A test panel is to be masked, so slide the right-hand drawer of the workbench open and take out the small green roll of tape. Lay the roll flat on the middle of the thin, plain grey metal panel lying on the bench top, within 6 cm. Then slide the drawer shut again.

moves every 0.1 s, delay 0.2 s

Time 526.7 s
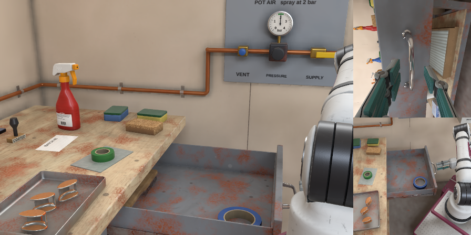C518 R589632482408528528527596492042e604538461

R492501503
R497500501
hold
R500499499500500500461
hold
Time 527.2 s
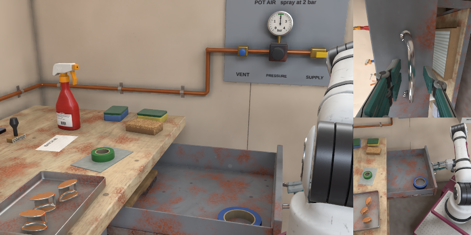C518 R584633483408528528527596492039e602538462

hold
hold
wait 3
R499500500
R496500501
R492500502
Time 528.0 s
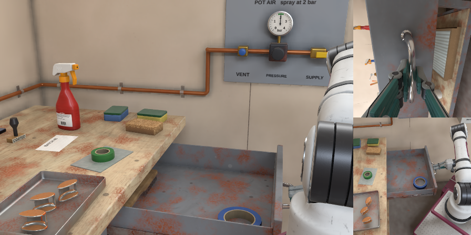C518 R584633483408528528527596492011e601538462

R488500503
R484500505
R480500506
R478500506
R477500507
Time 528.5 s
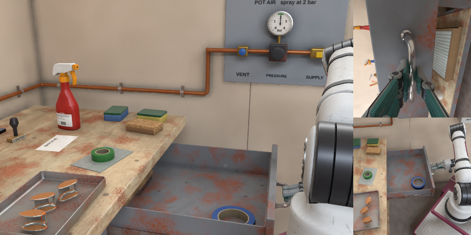C518 R579633485408528528527596492011e599537463

R476500507
R476500507
R477500507
R477500506
R476500507
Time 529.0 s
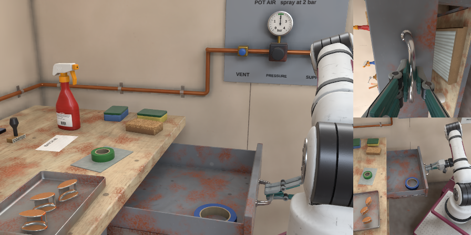C518 R566633488408528528527596492011e591535465

R476500507
R477500507
R477500507
R477500507
R476500507
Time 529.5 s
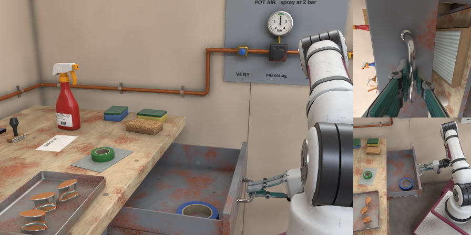C518 R554633491408528528527596492011e584533467

R477500507
R476500507
R477500507
R477500507
R477500507
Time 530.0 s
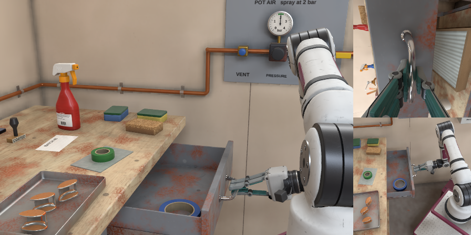C518 R543633495408528528527596492011e578532468

R477500507
R477500507
R477500507
R476500507
R477500507
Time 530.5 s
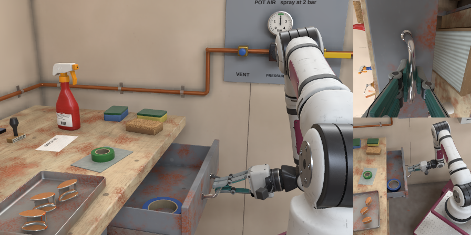C518 R532633498408528528527596492011e572531468

R477500507
R477500507
R477500507
R477500507
R478500507
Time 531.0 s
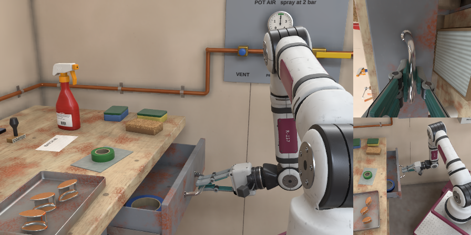C518 R520633501408528528527596492011e565531469

R477500507
R477500507
R477500507
R477500507
R477500507
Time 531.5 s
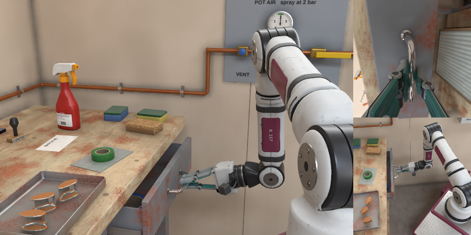C518 R507633504408528528527596492011e557531469

R477500507
R478500507
R479500506
R482500506
R485500505
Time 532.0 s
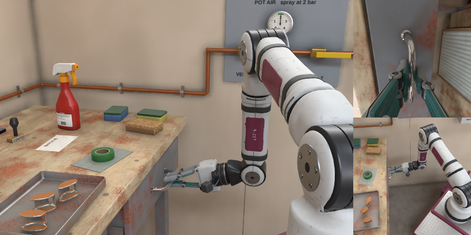C518 R496633508408528528527596492011e551531468

R488500504
R492500503
R495500502
hold
hold
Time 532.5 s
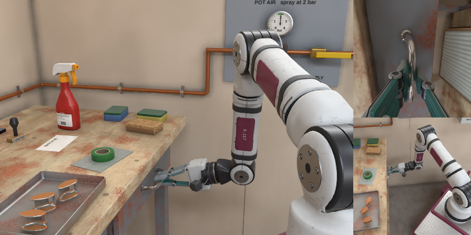C518 R491633509408528528527596492011e548532468

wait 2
R498500501
R497500502
R496500502
R496500502
R495500502
R495500502
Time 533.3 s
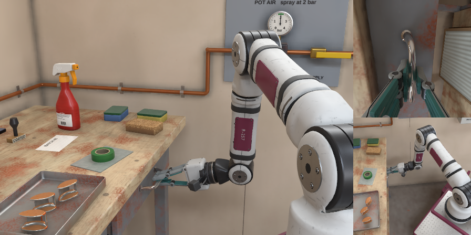C518 R489633509408528528527596492011e547532468

R496500502
R497500501
R498500501
R498500501
R498500501
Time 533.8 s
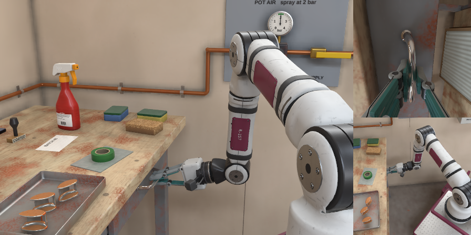C518 R487633510408528528527596492011e546532468

R498500501
R498500501
R499500501
R498500501
R497500502
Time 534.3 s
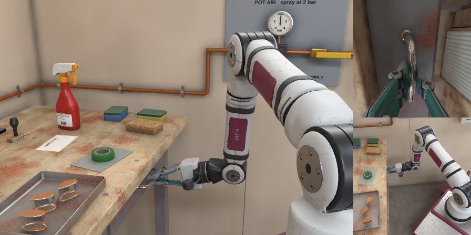C518 R485633511408528528527596492011e545533468

R496500502
R500499500500500500500
hold
hold
hold
hold
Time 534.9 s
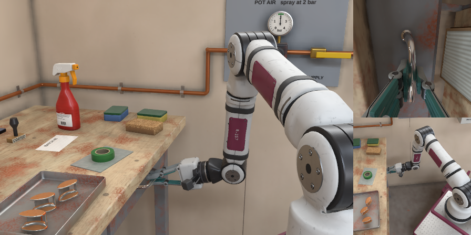C518 R485633511408528528527596492011e545532468

hold
R501498500
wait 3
R501498500500500500528
hold
hold
R500499499
hold
R502498499
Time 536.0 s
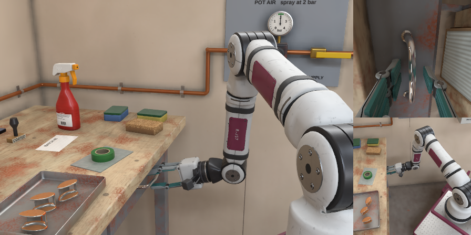C518 R485633511408528528527596492039e545532468

R504498499
R509497498499501500500
R513496497
R518494495500500500500
R522492492500499500507
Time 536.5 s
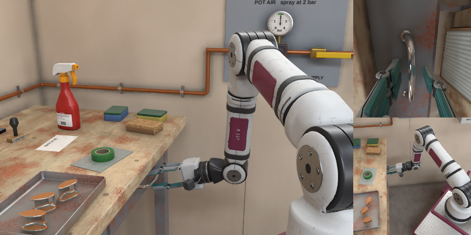C518 R487633510408528528527596491039e547531468

R525491491
R527490492500500500523
R526490492
R526489492500500500530
R525488492
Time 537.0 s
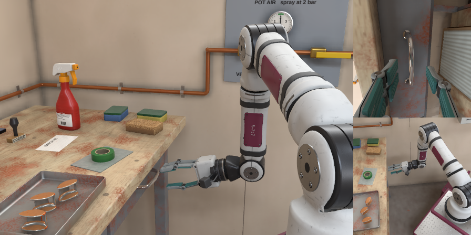C518 R500629506408529528527596491066e554526467

R524486493500500500528
R525486493
R524486493500499501519
R520487494
R516489495500500500506
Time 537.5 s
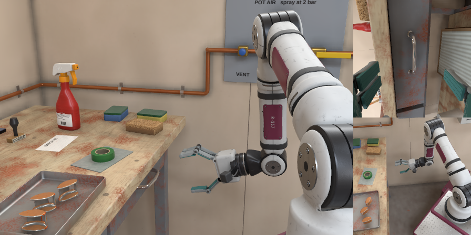C518 R513623503409529529528596491108e561520465

R511491496
R507494497
hold
hold
hold
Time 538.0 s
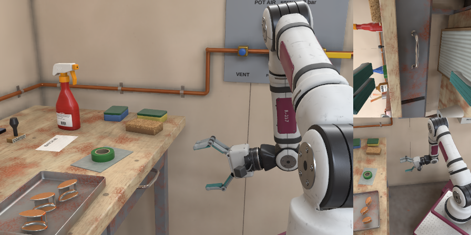C518 R520619501409529528527596491120e563517463

hold
hold
hold
hold
hold
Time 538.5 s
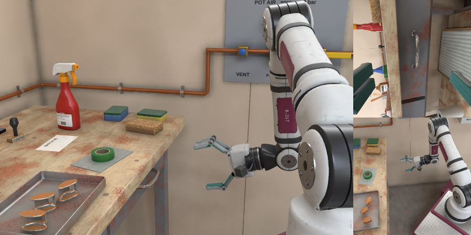C518 R520619501408529528527596491120e563517463

hold
hold
hold
hold
hold
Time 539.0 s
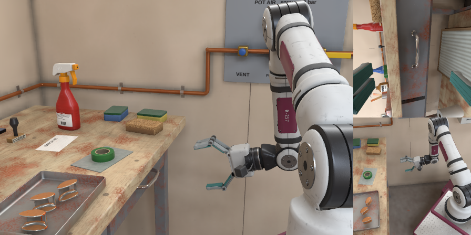C518 R520619501408529528527596491120e563517463

done
